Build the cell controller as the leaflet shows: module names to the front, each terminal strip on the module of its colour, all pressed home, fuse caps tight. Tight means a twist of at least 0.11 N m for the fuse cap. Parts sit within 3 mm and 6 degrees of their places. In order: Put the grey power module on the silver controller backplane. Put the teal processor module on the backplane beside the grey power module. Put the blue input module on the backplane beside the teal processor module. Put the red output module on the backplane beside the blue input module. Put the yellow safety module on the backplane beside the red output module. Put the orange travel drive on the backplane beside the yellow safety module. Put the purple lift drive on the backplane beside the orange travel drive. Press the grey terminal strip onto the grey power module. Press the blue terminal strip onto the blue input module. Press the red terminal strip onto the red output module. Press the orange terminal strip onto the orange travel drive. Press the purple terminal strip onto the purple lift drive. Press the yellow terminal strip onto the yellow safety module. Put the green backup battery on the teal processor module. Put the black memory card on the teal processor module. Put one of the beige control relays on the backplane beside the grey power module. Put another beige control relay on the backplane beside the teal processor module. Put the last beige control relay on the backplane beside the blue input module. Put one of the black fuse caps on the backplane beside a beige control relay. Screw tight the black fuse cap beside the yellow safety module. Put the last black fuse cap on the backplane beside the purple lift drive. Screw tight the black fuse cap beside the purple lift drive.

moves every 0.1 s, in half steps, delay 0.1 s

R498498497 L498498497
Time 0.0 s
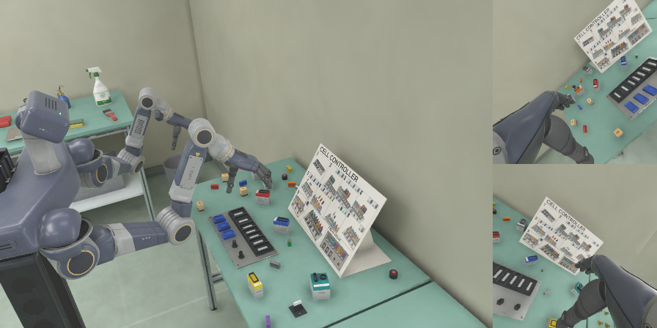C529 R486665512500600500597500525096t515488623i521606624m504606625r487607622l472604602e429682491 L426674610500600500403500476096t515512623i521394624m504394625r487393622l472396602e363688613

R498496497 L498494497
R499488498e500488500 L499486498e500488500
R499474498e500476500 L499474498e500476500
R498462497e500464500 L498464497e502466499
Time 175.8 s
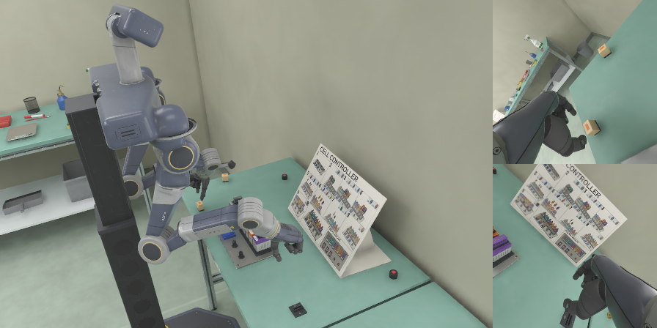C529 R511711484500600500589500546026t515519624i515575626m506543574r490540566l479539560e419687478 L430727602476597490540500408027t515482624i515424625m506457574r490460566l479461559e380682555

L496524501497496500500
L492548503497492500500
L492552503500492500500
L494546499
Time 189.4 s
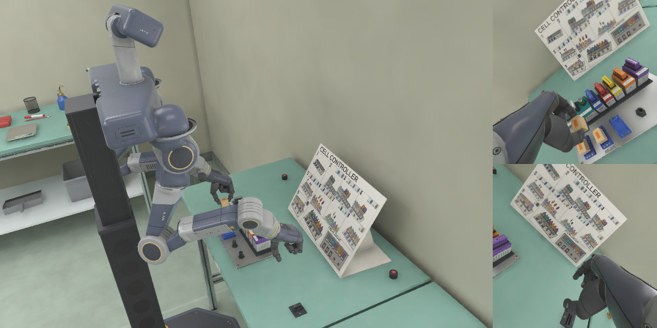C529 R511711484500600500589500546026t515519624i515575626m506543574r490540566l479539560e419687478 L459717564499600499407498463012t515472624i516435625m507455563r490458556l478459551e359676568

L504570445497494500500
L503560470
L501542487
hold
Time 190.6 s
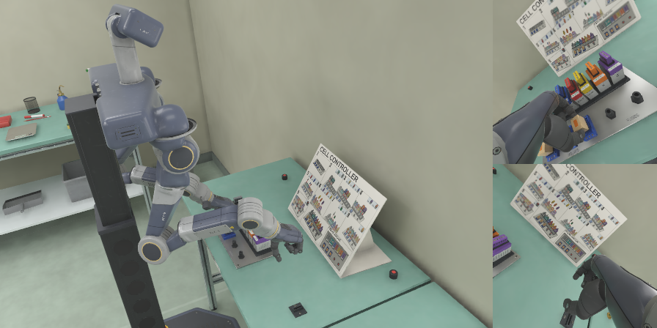C529 R511711484500600500589500546026t515519624i515575626m506543574r490540566l479539560e419687478 L460733554500600498409499459012t516472624i515435625m507455563r490457556l478459551e360676567

L500510500
L498510501
L498514501
L500516503
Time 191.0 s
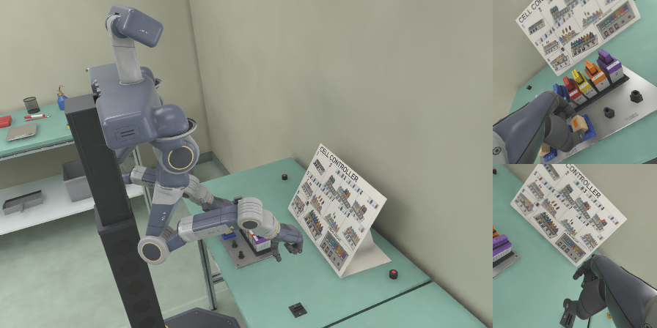C529 R511711484500600500589500546026t515519624i515575626m506543574r490540566l479539560e419687478 L460735553501600497409500459012t516472624i515435625m507455563r490457556l478459551e360676567

L498514504
hold
hold
L498508504t501490498i502509498
L498502504t500499500i500500501
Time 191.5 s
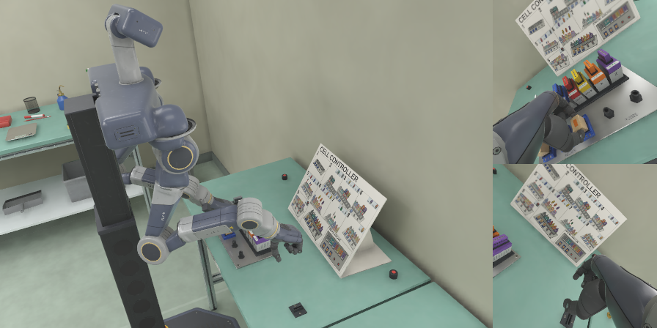C529 R511711484500600500589500546026t515519624i515575626m506543574r490540566l479539560e419687478 L460735553501600497409500459012t516472624i515435625m507455563r490457556l478459551e360676567

L500500503t500501500i500499500
L498496501t500503500i500498500
L498472501t500503499i500497499
L501444504t500508500i500492500m500501503r500501502l500501501
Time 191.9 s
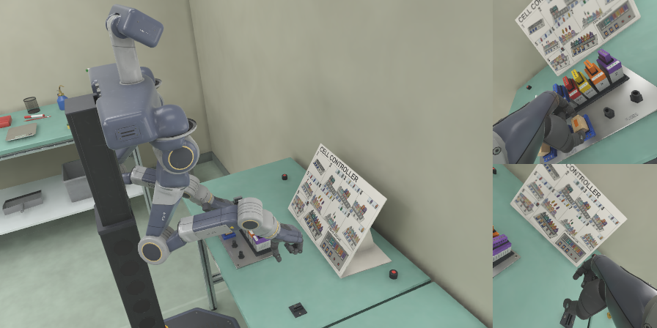C529 R511711484500600500589500546026t515519624i515575626m506543574r490540566l479539560e419687478 L460734553500600498409499459016t516475624i515433625m507455563r490457556l478459551e360676567

L510424517t499507500i499492500m500501506r500500504l501502505
L522420536i500494500m500500506r500501504l500501504
L537434560500502500500m499500506l500501503
L548454579500504500500i500499500m499500505r500503504l500501504
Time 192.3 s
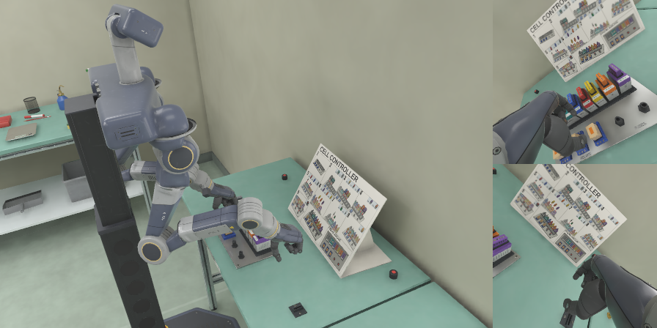C529 R511711484500600500589500546026t515519624i515575626m506543574r490540566l479539560e419687478 L463718559501600497409500459027t515482624i515424625m507456569r490458560l478460555e364679567

L554470590500506500500m500501504r500502504
L556480593501506502500r500501505l501500504
L556486593503504500500m500500501r500500502l501500502
L557494594502504499500r500500502
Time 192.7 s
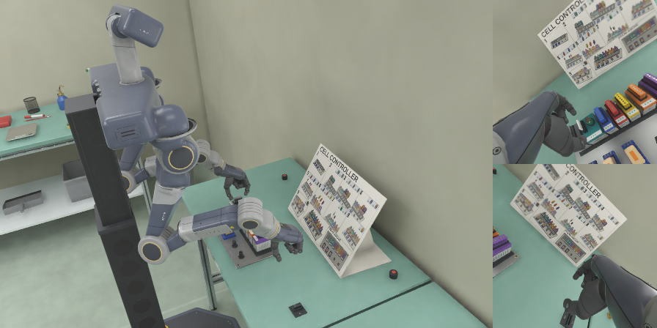C529 R511711484500600500589500546026t515519624i515575626m506543574r490540566l479539560e419687478 L475712578500600498407499463027t515483624i515424625m506457574r490460565l479461559e379687571

L556500596502504499500
L556502596502504499500
L556506593500506500500
L556512593
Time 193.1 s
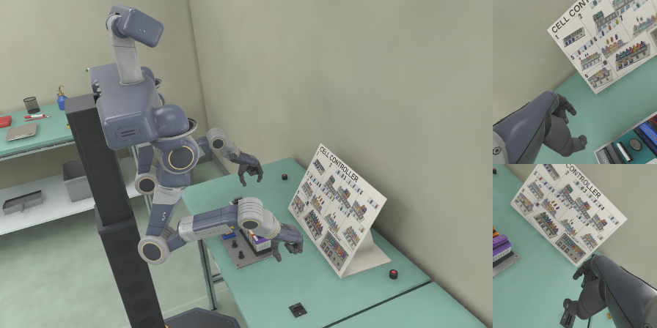C529 R511711484500600500589500546026t515519624i515575626m506543574r490540566l479539560e419687478 L488712599500600499406499466028t515483624i515424625m506456574r490460566l479461560e395691579

L556514593502504499500
L553516592500504497500
L551518589500504497500
L553522588502504499500
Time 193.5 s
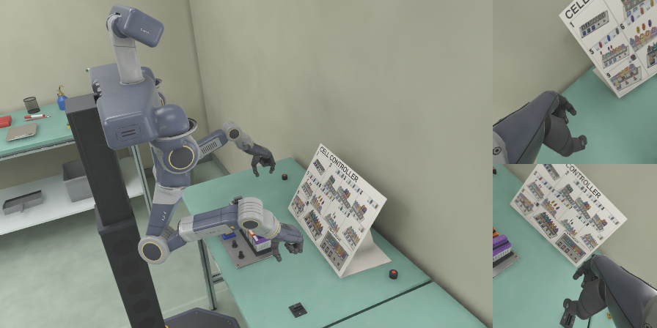C529 R511711484500600500589500546026t515519624i515575626m506543574r490540566l479539560e419687478 L501716619500600498405499470028t515483624i515424625m506456574r490460566l479461560e409691590

L554526587502506499500
L551530586502506499500
L548536582503504498500
L545540574503504498500
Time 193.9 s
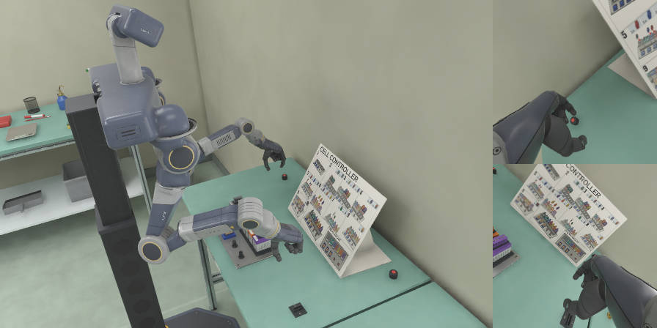C529 R511711484500600500589500546026t515519624i515575626m506543574r490540566l479539560e418687478 L513722638500600499403499474028t515483624i515424625m506456574r490460566l479461560e421687602

L536538558e533476545
L525530541
L510518520
L502506503
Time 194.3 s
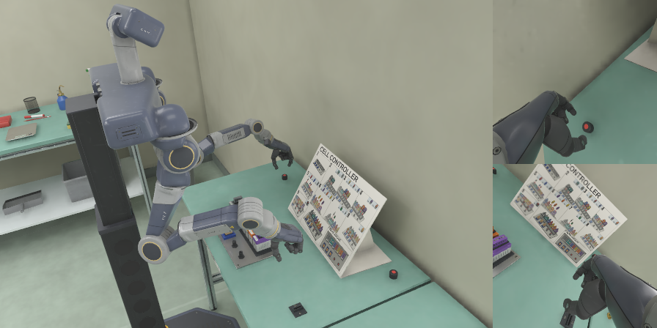C529 R511711484500600500589500546026t515519624i515575626m506543574r490540566l479539560e418687478 L520729650500600500403500475028t515483624i515424625m506456574r490460566l479461560e426683610

hold
hold
hold
hold
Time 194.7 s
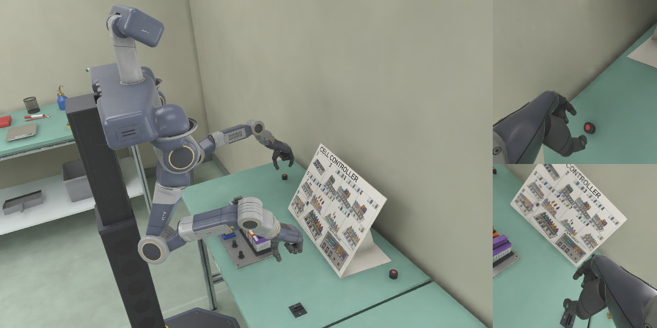C529 R511711484500600500589500546026t515519624i515575626m506543574r490540566l479539560e418687478 L520730650500600500403500475028t515483624i515424625m506456574r490460566l479461560e426683609

L499524496500502500500t500497500i500502500
L500548493t500491499i501509499m500500498r500499498l500499499
L500554493t500497500i501503500m501500500r500500499l500499500
L500546497t500502501i500499501m500500501
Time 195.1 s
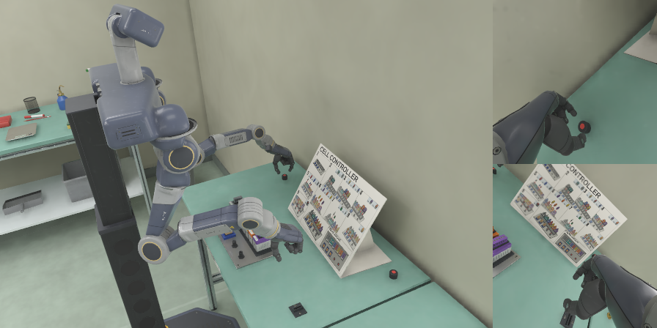C529 R511711484500600500589500546026t515519624i515575626m506543574r490540566l479539560e418687478 L520738649500600500403500476019t515477624i516429625m506457573r490460565l479461559e426683609

L499526498500500500500t500504501r500500501l500500501
hold
L499498498
hold
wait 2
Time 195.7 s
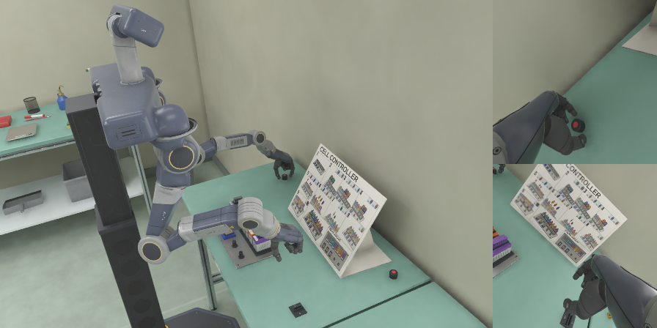C529 R511711484500600500589500546026t515519624i515575626m506543574r490540566l479539560e418687478 L521741649500600500403500476025t515481625i515425626m506457574r490460566l479461560e427683609

Lt500490500i500510500
Lt500487500i500513500
Lt500493500i500508500
Lt500493498i500507498m500500499r500500499l500500499
Lt501488497i502513496m500500497r500500497l500500497
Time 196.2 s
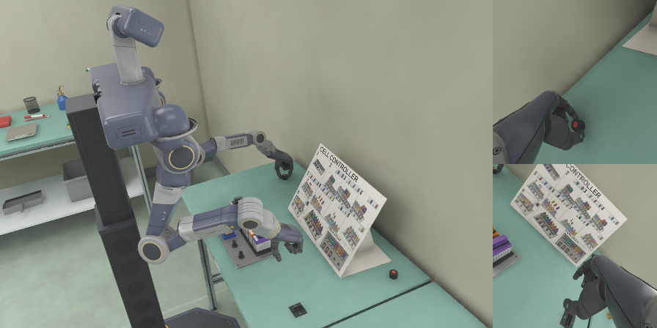C529 R511711484500600500589500546026t515519624i515575626m506543574r490540566l479539560e418687478 L521741649500600500403500476011t515472625i515435626m506457574r490460566l479461560e427683609

Lt502482495i503518494l501500497
Lm500500497r500500497
Lt501482494m500500497r500500497l501499498
Lm500500497l500500498
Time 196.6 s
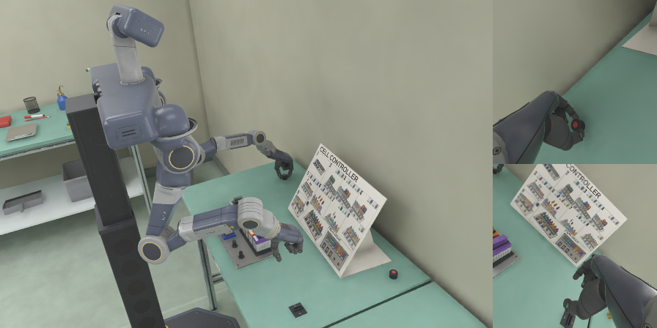C529 R511711484500600500589500546026t515519624i515575626m506543574r490540566l479539560e418687478 L521741649500600500403500476009t515470624i516437625m506456571r490460563l479460557e427683609

Lt501488496i501512496m500500497r500500497l500500498
Lt501493498i501508498m500500497r500500497l500500498
L498486497i501508498m500500497l500499498
L494464492m500500497r500499498l500499498
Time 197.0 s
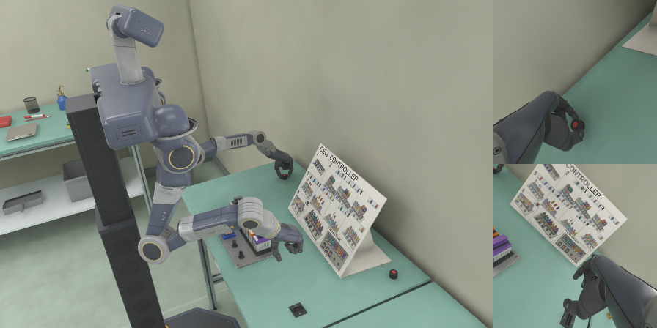C529 R511711484500600500589500546026t515519624i515575626m506543574r490540566l479539560e418687478 L521741649500600500403500476010t515471624i515436625m506456567r490460560l479460554e427683609

L487444475500502500500l500499498
L474434452500506500500
L463434430500510500500t501491498i501509498m500499499r499499499
L455442416501516502500t501489498i501511497m500499499
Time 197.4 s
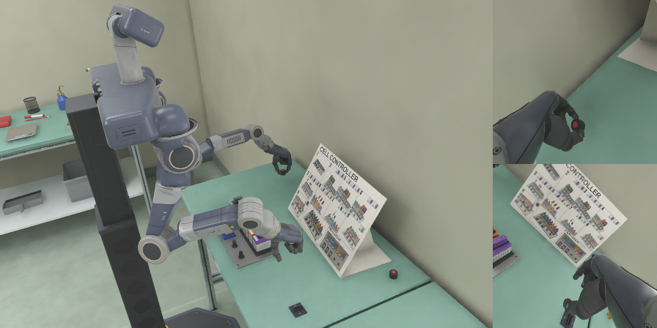C529 R511711484500600500589500546026t515519624i515575626m506543574r490540566l479539560e418687478 L517729642500600500402500479010t515471624i516436626m506456564r490459558l478459552e420686603

L454452407501520502500t501487497i502513496m500499499
L454460404500520500500t501485496i502514495r500499499l500499499
L453464403498520501500t501484495i502516495m500500499
L453466403498520501500t501482494i502517494r500499499
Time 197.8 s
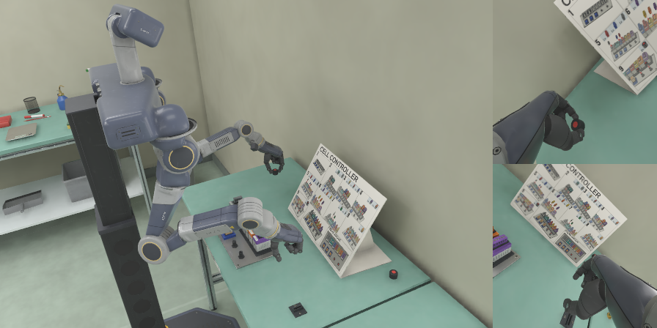C529 R511711484500600500589500546026t515519624i515575626m506543574r490540566l479539560e418687478 L507719622501600501400501492010t515470624i516437625m506455563r490458556l478458551e411690594

L450472402500520500500
L449478401500520500500t501483495
L451480400498520501500
L451484400500518503500
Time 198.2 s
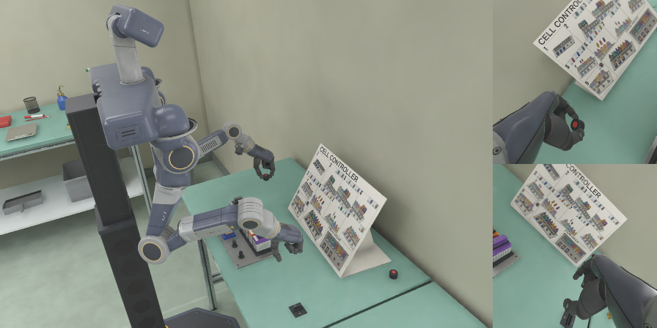C529 R511711484500600500589500546026t515519624i515575626m506543574r490540566l479539560e419687478 L497713601501600501400501507009t515470624i515436625m506455563r490457556l478458551e401692584

L450488398501518502500
L448490399500518500500
L448494399500520500500
L449498401500520500500
